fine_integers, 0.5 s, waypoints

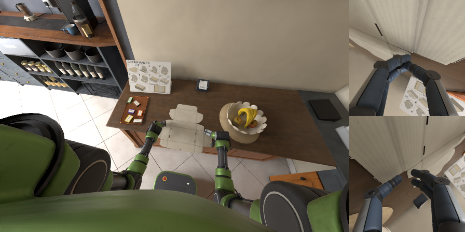R 513 -186 44, 48 45 -75, 7 83 55, 18, tips 0 -18 146, 12 17 147, -12 16 147. L 547 187 30, 65 -35 -68, 9 92 -38, 0, tips 0 -2 141, 12 0 144, -12 0 144. Base. Camera 99 12 939, 50 9 -86, 18 -98 0
51286,-18610,4439,2883,25572,7391,1796,0,-1843,14560,1151,1683,14650,-1152,1644,14659,54719,18663,3013,-643,23767,-5164,0,0,-234,14100,1151,5,14380,-1151,-15,14388,0,0,0

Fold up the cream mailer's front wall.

40176,-10136,5019,6365,25823,9668,3948,0,-2833,14575,1152,2824,14610,-1152,2802,14619,56279,14624,3087,3788,26341,-5658,0,0,-2382,12516,1152,1777,13312,-1151,1768,13302,-10,10,1
